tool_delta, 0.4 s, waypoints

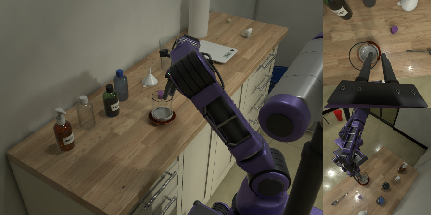R 23 759 1109, -26 94 20, 71 4 70, 26. Camera 857, 0 59 80, 100 1 0

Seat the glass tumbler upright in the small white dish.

R500500458
